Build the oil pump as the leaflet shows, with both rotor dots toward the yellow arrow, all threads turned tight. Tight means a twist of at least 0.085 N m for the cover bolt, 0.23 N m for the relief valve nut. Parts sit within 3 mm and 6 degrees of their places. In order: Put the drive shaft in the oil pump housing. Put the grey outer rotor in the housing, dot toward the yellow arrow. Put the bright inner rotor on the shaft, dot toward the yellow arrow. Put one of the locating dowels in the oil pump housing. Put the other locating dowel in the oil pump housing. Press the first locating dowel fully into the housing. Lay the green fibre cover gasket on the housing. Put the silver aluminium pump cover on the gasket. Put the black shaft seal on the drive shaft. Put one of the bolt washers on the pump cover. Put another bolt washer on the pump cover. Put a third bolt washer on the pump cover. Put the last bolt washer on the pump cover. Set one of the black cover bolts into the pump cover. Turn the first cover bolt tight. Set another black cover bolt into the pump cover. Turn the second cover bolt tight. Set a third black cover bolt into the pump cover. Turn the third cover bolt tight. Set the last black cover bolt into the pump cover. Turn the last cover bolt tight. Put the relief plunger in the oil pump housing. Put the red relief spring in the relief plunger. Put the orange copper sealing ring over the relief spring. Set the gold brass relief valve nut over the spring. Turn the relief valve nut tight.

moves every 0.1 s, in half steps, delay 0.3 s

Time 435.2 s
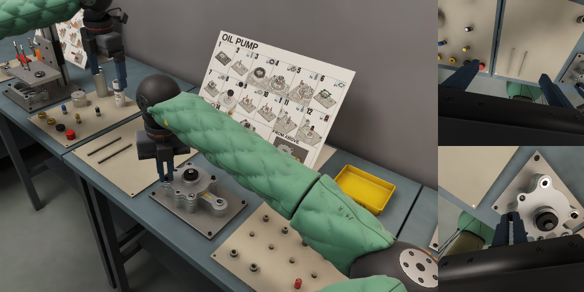C538 R473638399500600500599500512009e559602310 L428606458499600499576500435110e308584446

R501498498500528500500
R501498498501526498500
R501496498501528498500
R499496498500528500500
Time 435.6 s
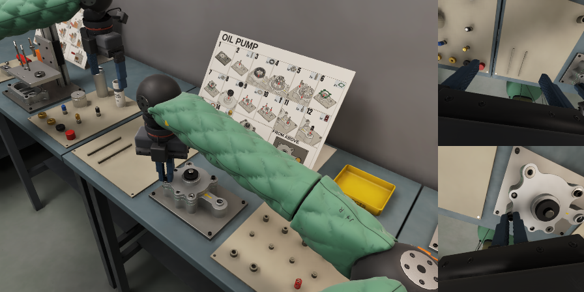C538 R473638398500600500599500485009e559602310 L428606458499600499576500435110e308584446

R499496496500528500500
R499496496500528500500
R499496498500528500500
R501498498502528501500
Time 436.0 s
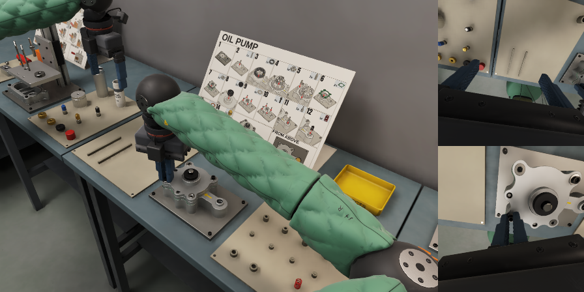C538 R473638398500600500594500466009e559602310 L428607458499600499576500435110e308584446

R501498498502528501500
R501498498500528500500
R501498498500528500500
R501498498500528500500
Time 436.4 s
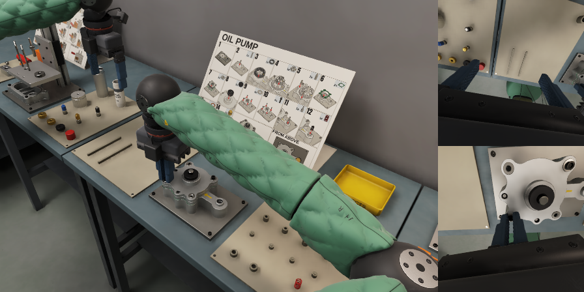C538 R473638398500600500585500448009e559602309 L428606458499600499576500435110e308584446

R499496498500528500500
R499496498500528500500
R499496498500538500500
R499496498500560500500
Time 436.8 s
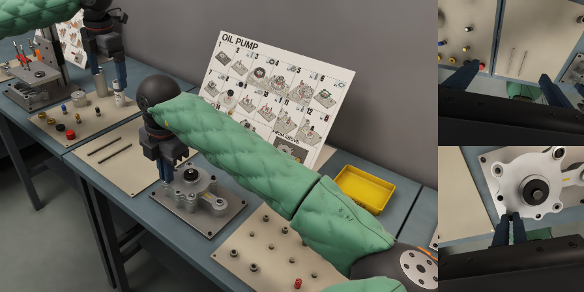C538 R473638398501600500573500432008e559602310 L428606458499600499576500435110e308584446

R501498496500578500500
R501498498502572501500
R501498498502550501500
R501498498500536500500
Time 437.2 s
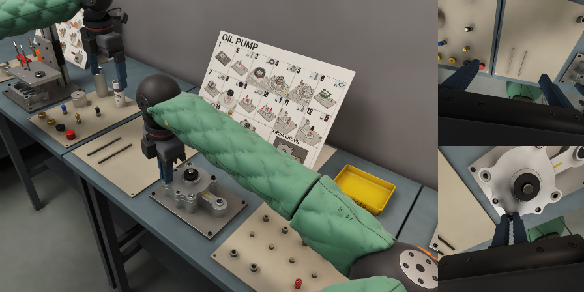C538 R473638397501600499546499411009e559602310 L428606458499600499576500435110e308584446

R501496498500530500500
R499496498500528500500
R499496498500528500500
R499496498500528500500
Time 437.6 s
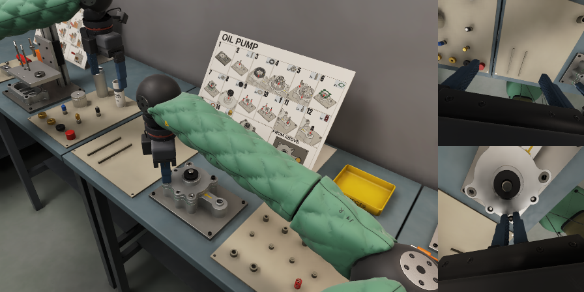C538 R472638397501600499512499401009e559603310 L428606458499600499576500435110e308584446

R501496498502528501500
R501496496502528501500
R501496496500522500500
hold
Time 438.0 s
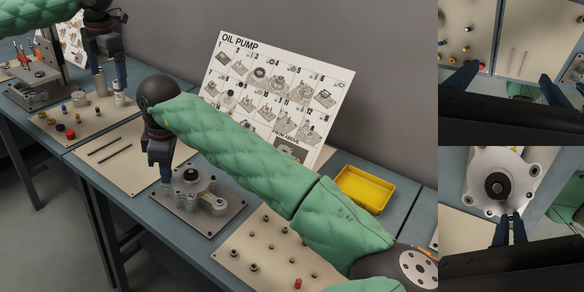C538 R472638397501600499492499400009e559603309 L428606458499600499576500435110e308584446

hold
hold
R501498498500500500507
hold
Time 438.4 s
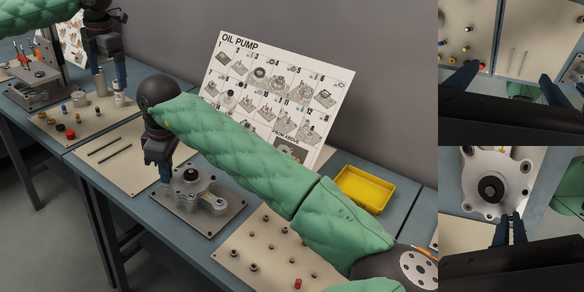C538 R472638397500600499480500402008e559603309 L428606458499600499576500435110e308584446

hold
hold
hold
R499496496
hold
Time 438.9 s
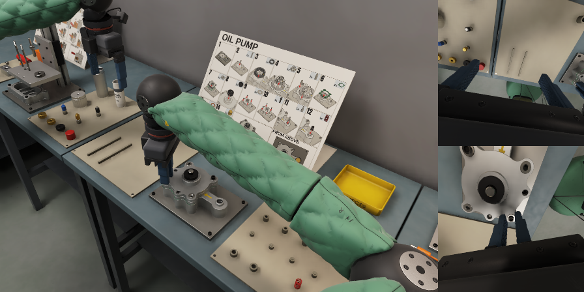C538 R472638397500600499480499402015e559603309 L428606458499600499576500435110e308584446

hold
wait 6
R501498498500486500500
R501498498500462500500
R499496498500442500500
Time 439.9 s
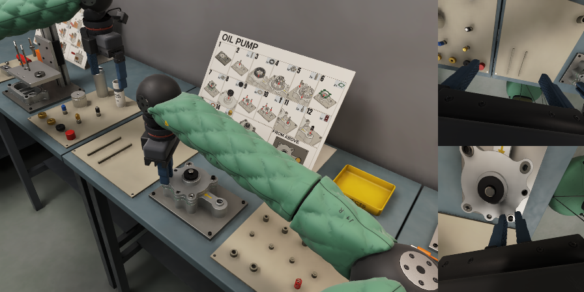C538 R472638397500600499480499402015e559603309 L428606458499600499576500435110e308584446

R499496498500436500500
R501496498502436501500
R501498498502434501500
R501498498500434500500
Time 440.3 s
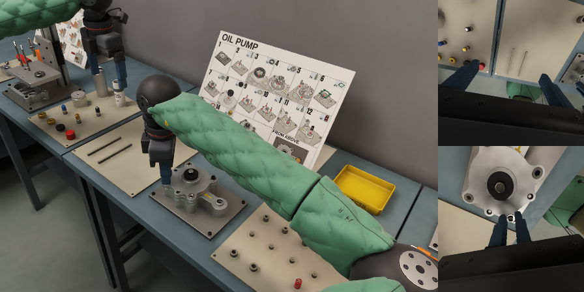C538 R472638397501600499515499401015e559603310 L428606458499600499576500435110e308584446

R499498498500436500500
R499496498500436500500
R501496498500436500500
R501496498500436500500
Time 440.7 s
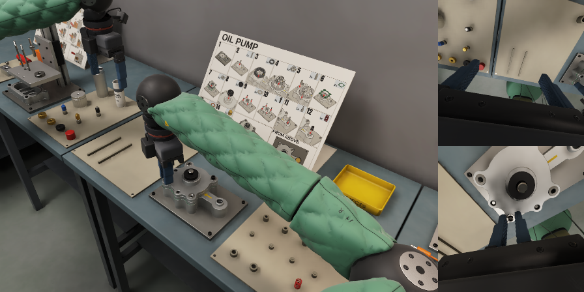C538 R473638397501600500558499419015e559603310 L428606458499600499576500435110e308584446

R501498498500436500500
R499498498502434501500
R499498498502436501500
R501496498500436500500
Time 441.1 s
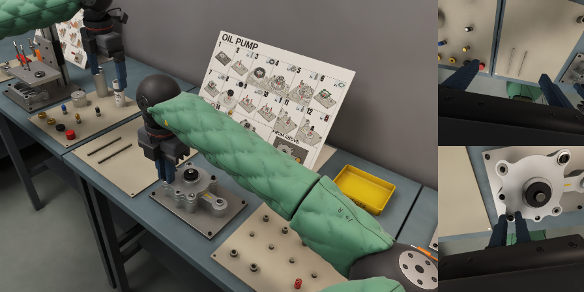C538 R473638398501600500588499453015e559603310 L428606458499600499576500435110e308584446

R501496498500436500500
R501496496500436500500
R501498496500436500500
R499498498500436500500
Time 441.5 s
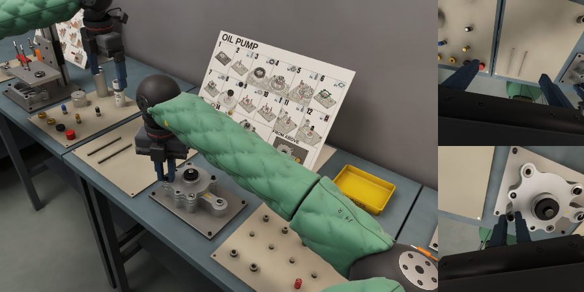C538 R473638398500600500600500498015e559603310 L428606458499600499576500435110e308584446

R499498498502436501500
R501496498502436501500
R501496496500434500500
R499496498500436500500
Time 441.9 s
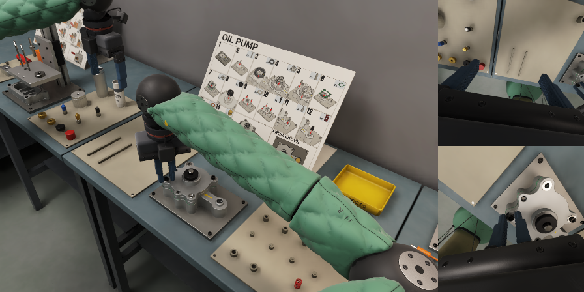C538 R472638399500600501590500543015e559603310 L428606458499600499576500435110e308584446

R499498498500436500500
R501498498500436500500
R501498498500434500500
R501496498500436500500
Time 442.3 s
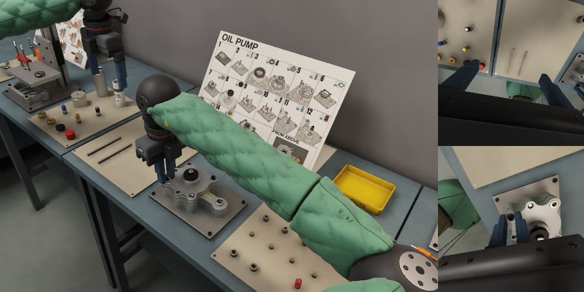C538 R472638399500600501562500579015e559603310 L428606458499600499576500435110e308584446

R499496498500450500500
R499496498500474500500
hold
R501498496
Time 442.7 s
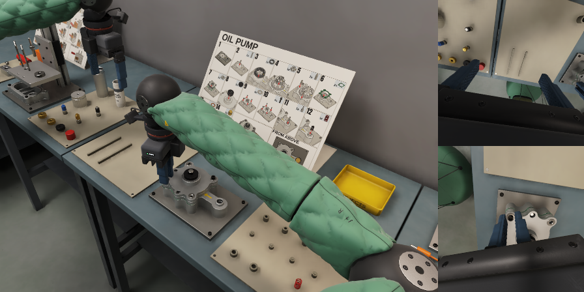C538 R471638399500600500523500597015e559603310 L428606458499600499576500435110e308584446

hold
hold
hold
hold
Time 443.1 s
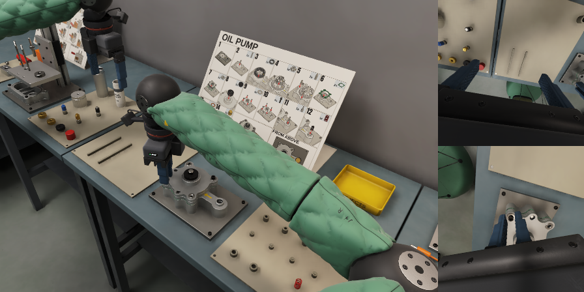C538 R471638399500600500520500598015e559603310 L428606458499600499576500435110e308584446

R501496498502500501497
R501496498502500501497
hold
R499498498500500500497
hold
R499498498500500500497
hold
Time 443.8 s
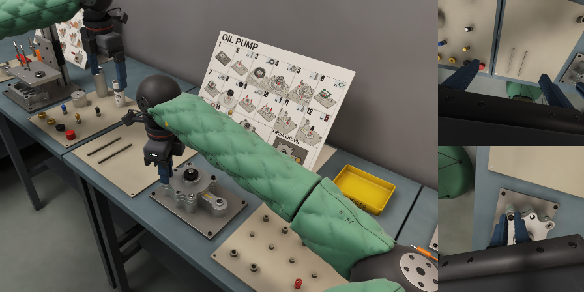C538 R472638399499600501520499598009e559603309 L428606458499600499576500435110e308584446

hold
hold
R501498498
hold
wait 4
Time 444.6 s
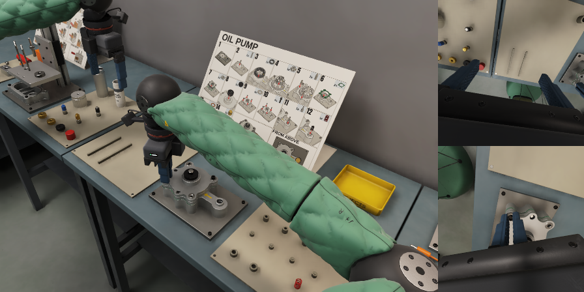C538 R471638399499600501520499598008e559603309 L428607458499600499576500435110e308584446

hold
hold
hold
R501496496
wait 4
R501496498500510500500
R501496498500528500500
R499496498500544500500
R499496498500550500500
R499496498500550500500
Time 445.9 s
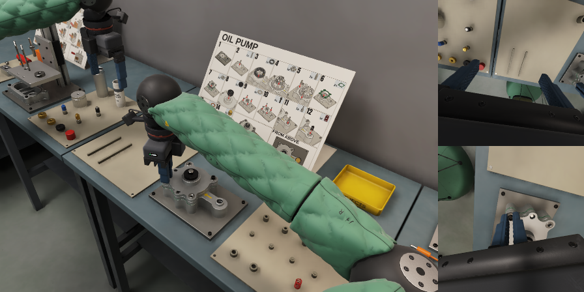C538 R472638399499600501528500596008e559603309 L428606458499600499576500435110e308584446

R501496498500548500500
R501496496501538498500
R501496496501520498500
R501498498500506500500
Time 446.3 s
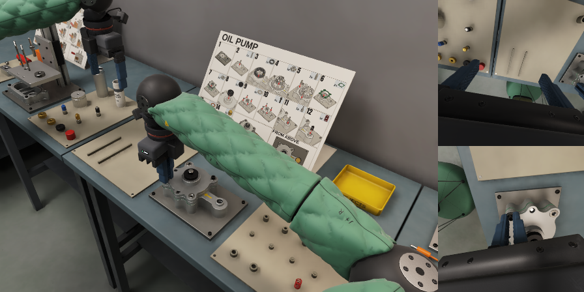C538 R472638399499600501559500581009e559604309 L428606458499600499576500435110e308584446

hold
hold
R501498498500500500507
hold
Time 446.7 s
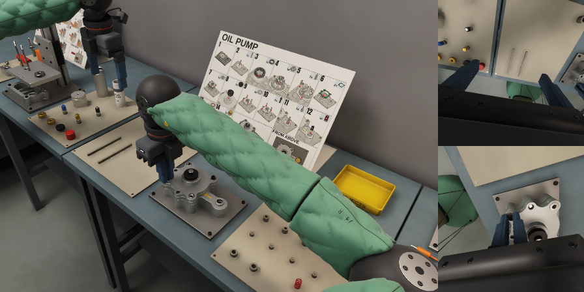C538 R472638399500600501566500575009e559603309 L428606458499600499576500435110e308584446

hold
hold
R499496496
hold
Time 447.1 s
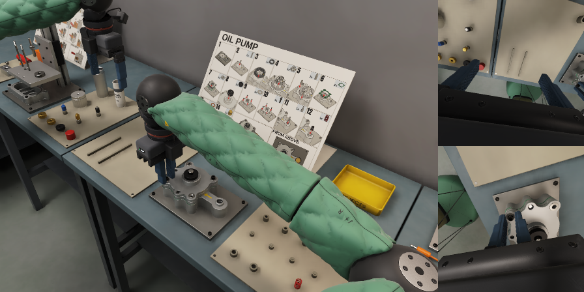C538 R472638399500600500566500575016e559603310 L428607458499600499576500435110e308584446

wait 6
R498496499
hold
R500498500500500500484
R501498498
hold
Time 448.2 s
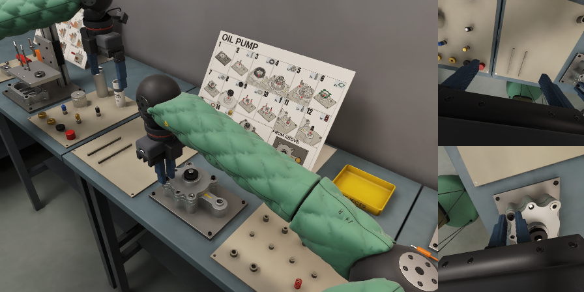C538 R472638399500600500566500575016e559603310 L428606458499600499576500435110e308584446

hold
hold
hold
R501496498502502501500
